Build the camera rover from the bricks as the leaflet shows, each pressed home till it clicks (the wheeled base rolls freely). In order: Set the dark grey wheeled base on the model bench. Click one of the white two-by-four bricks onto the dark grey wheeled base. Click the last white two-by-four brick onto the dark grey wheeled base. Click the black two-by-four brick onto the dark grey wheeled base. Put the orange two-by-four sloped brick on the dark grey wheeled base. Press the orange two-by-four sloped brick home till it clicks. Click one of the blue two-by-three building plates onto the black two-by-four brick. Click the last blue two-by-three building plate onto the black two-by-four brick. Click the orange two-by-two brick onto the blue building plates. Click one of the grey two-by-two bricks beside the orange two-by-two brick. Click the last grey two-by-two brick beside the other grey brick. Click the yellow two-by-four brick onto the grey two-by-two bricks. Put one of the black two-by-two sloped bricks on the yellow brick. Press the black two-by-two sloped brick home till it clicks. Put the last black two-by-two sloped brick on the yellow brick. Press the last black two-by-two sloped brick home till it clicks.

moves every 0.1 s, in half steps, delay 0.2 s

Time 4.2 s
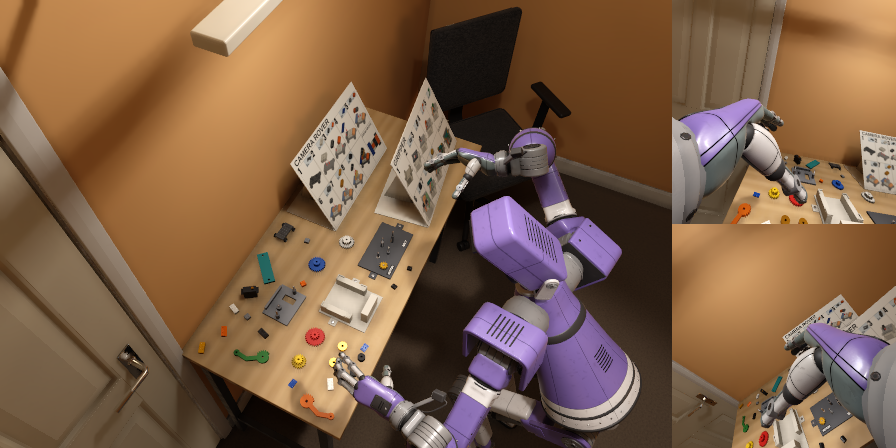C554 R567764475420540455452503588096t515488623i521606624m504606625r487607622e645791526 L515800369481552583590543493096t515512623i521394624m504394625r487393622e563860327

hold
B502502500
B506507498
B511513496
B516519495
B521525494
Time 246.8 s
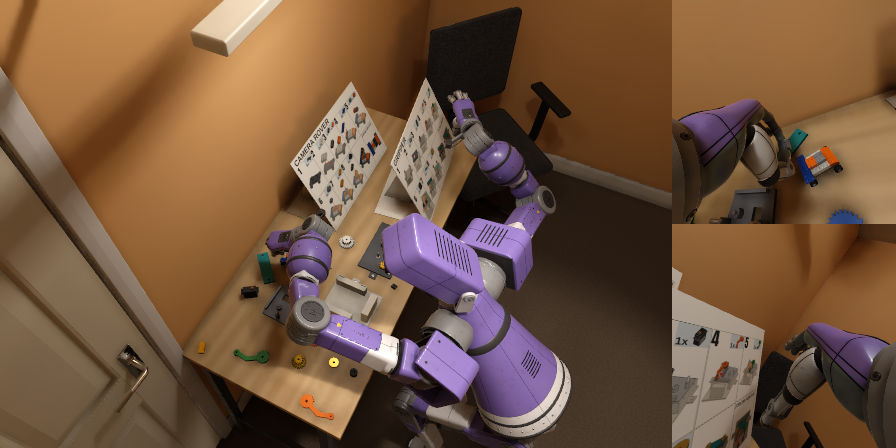C554 R597813586494577564493436576096t515488623i521606624m504606625r487607622e656840512 L458854481494600505598507482004t518467606i519440608m506456563r490458556e482798395

L503534505500498500500e500518510
L500512502e500504502
L500506500
hold
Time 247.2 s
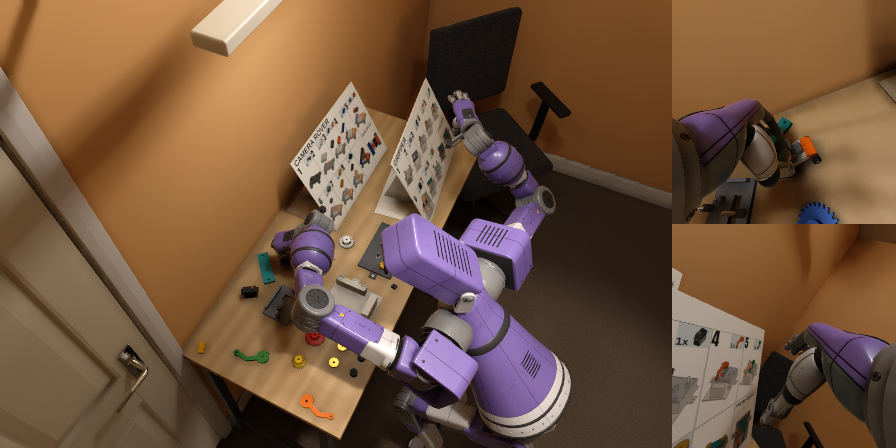C554 R597813586494576564493436576096t515488623i521606624m504606625r487607622e656840512 L460862484498600500599502487004t518467606i519440608m506456563r490458556e484803406

hold
hold
hold
L502502509500500498500
L503506517498500498500
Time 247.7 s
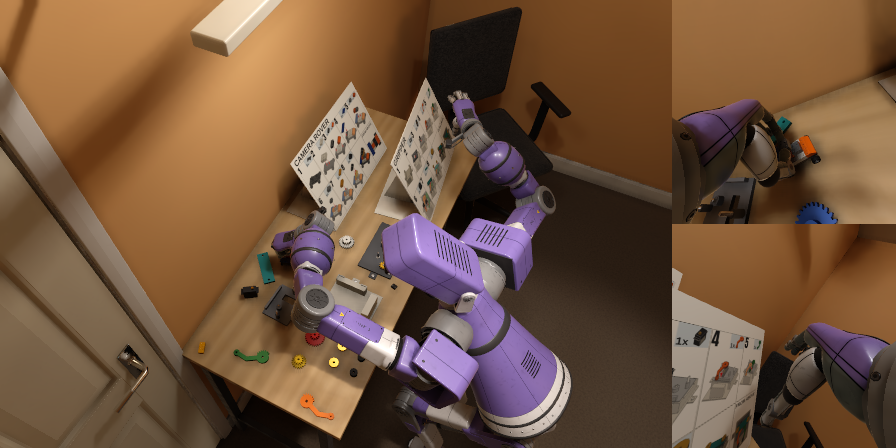C554 R597813586494577564493436576096t515488623i521606624m504606625r487607622e656840512 L460863484498600501599503487004t518467606i519440608m506456563r490458556e484803406

L501506515
L501504506
L500504500
L500506500
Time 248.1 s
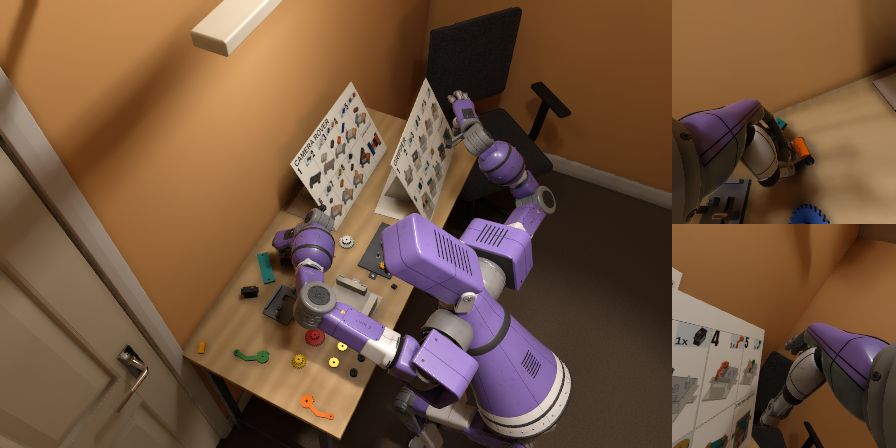C554 R597813586494577564493436576096t515488623i521606624m504606625r487607622e656840512 L461864487499600500599501487004t518467606i519440608m506456563r490458556e485804408

L500504500
hold
hold
hold
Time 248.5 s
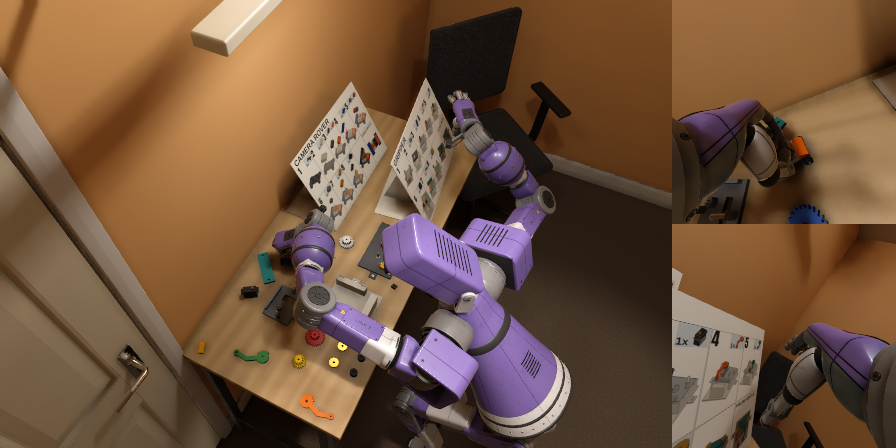C554 R597813586494577564493436576096t515488623i521606624m504606625r487607622e656840512 L461865487499600500599501487004t518467606i519440608m506456563r490458556e485804408

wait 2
L500502498
L500504498
hold
L500502500
hold
L498502500
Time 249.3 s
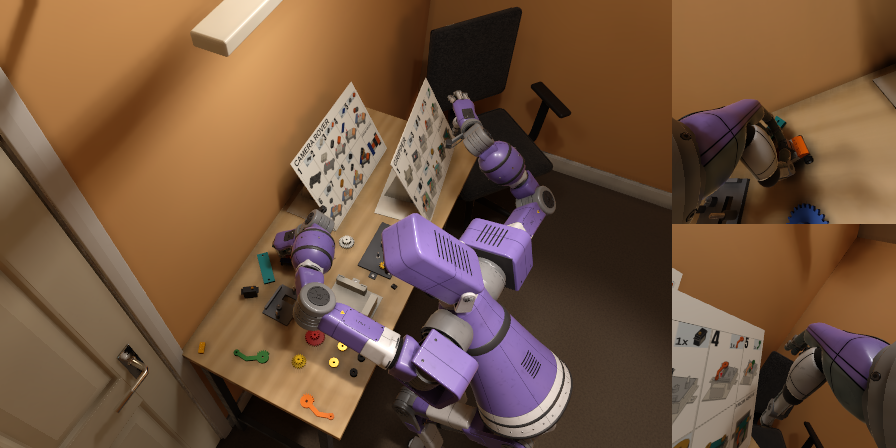C554 R597813586494577564493436576096t515488623i521606624m504606625r487607622e656840512 L461865487498600500599502487004t518467606i519440608m506456563r490458556e485805408

hold
hold
hold
hold
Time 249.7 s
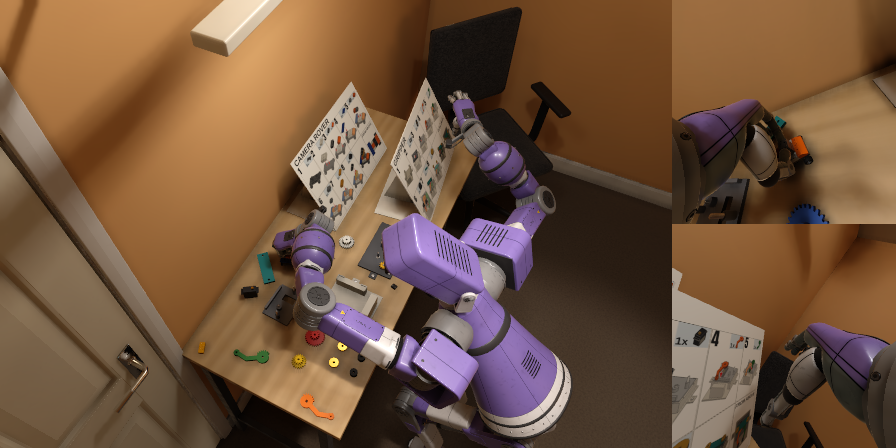C554 R598813586494577564493436576096t515488623i521606624m504606625r487607622e656840512 L461865487499600500599501487004t518467606i519440608m506456563r490458556e485805408

hold
hold
hold
L500502502t501494498i500506497m500499500r500499500
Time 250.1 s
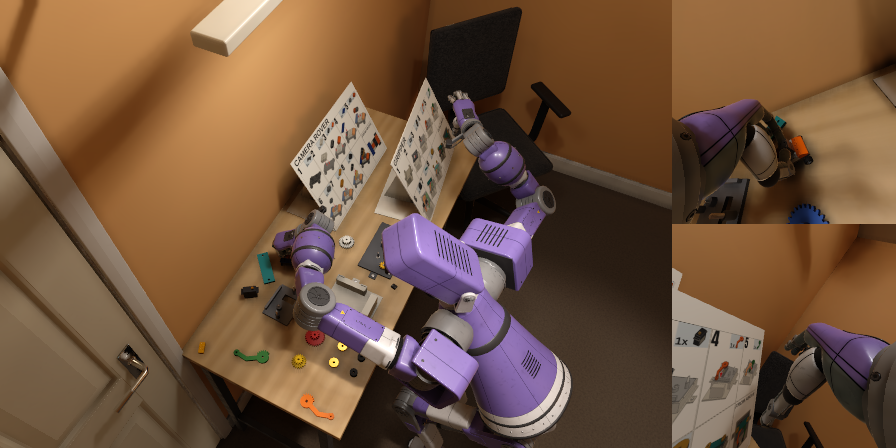C554 R598813586494577564493436576096t515488623i521606624m504606625r487607622e656840512 L461865487498600500599501487004t518467606i519440608m506456563r490458556e485805408

Lt500499499i500502499m500499500r500499500
Lt500501500i500499500m500501500r500501500
Lt500502500i501498500m500501500r500501500
Lt500503501i500498500
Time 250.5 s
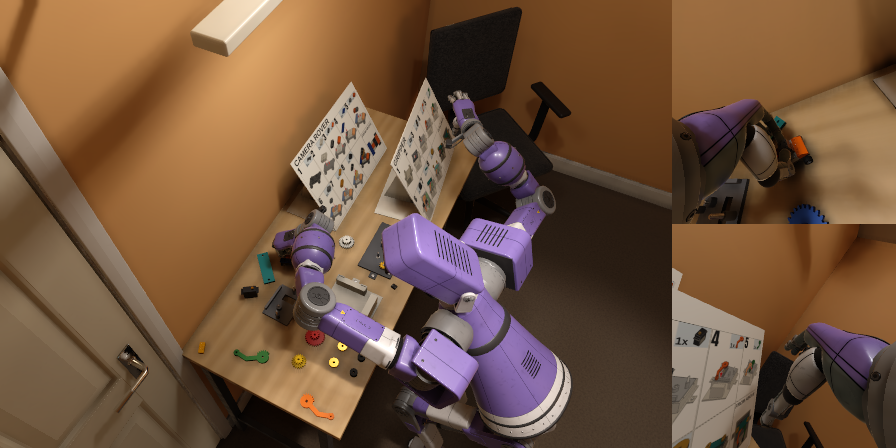C554 R598813586494577564493436576096t515488623i521606624m504606625r487607622e656840512 L461865487498600500599502487004t518467606i518440608m506455563r490457556e485805408

Lt500503501i500497500
Lt500503500i500497500
Li499497500m500501505r500501504
Lm500501508r500502506
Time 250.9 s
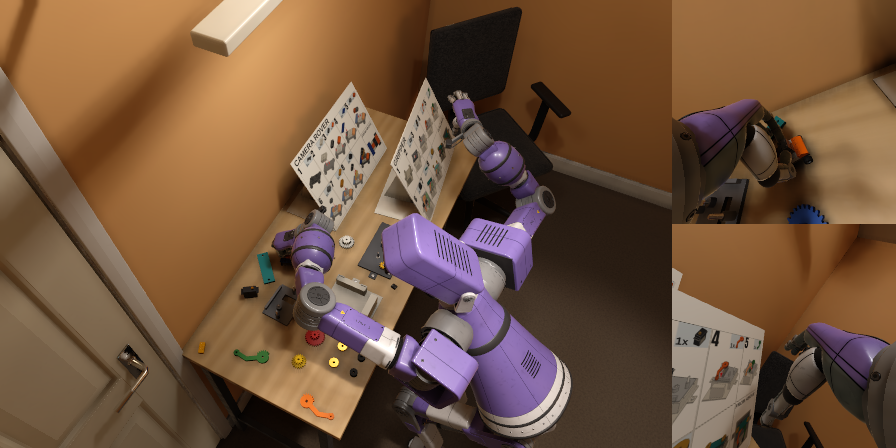C554 R597813586494577564493436576096t515488623i521606624m504606625r487607622e656840512 L461866487499600500599501487008t518470607i519438608m506456563r490458556e485805408

Lt499500500m500500508r500501507
Lm500499506r500500505
Lr500500504
Lm500500502
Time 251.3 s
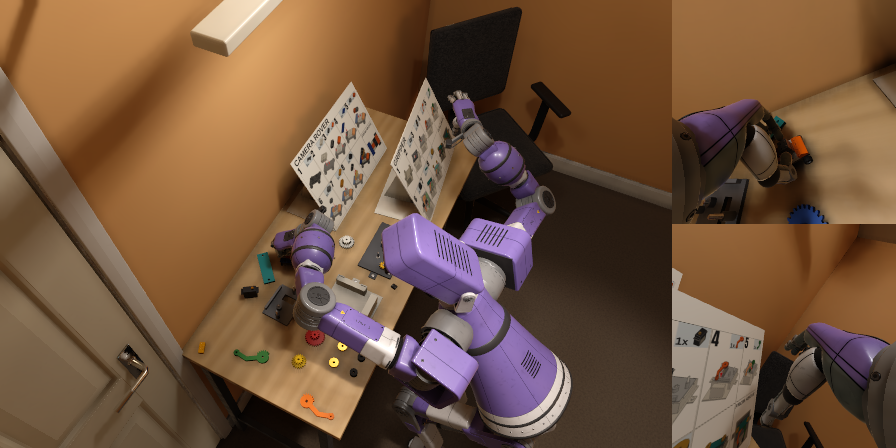C554 R597813586494577564493436576096t515488623i521606624m504606625r487607622e656840512 L461865487499600500599501487011t518472607i518435608m506457570r490460562e485805408

hold
L500498500m500500501
L500496500
L500490500
L500484500
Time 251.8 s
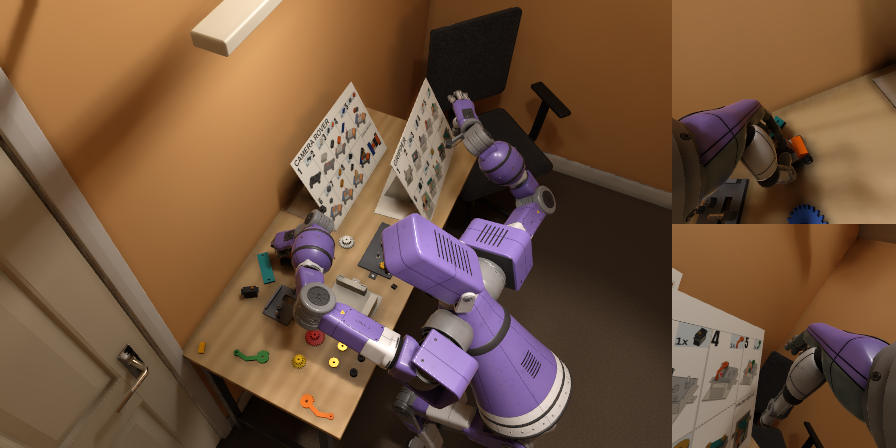C554 R597813586494577564493436576096t515488623i521606624m504606625r487607622e656840512 L461865487499600500599501487011t517472607i518435608m506457574r490460566e485805408

L498482498
L499486494
L500492492
hold
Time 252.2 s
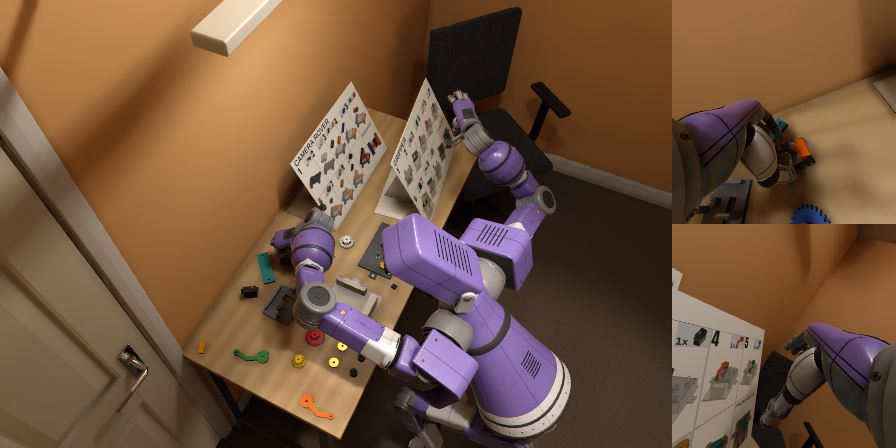C554 R597813586494577564493436576096t515488623i521606624m504606625r487607622e656840512 L461863487499600500599501487011t517472607i518435608m506457574r490460566e485804408

L498500498
L500500500
hold
hold
L500502502t500499500i500501500
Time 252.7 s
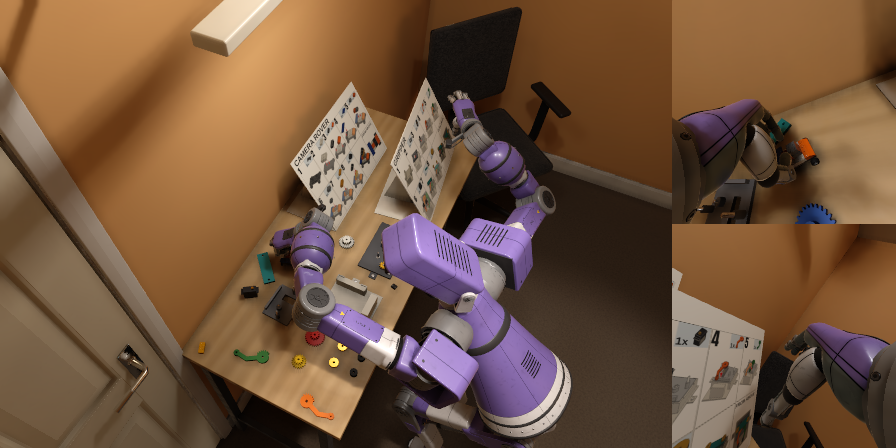C554 R597813586494577564493436576096t515488623i521606624m504606625r487607622e656840512 L461861486499600500599501487011t517472607i518435608m506457574r490460566e485803407

L499502504t500495500i500505500
L499502504500500498500
L499502504i500505500
L499502504500500498500t500498500i500505500
L501502504
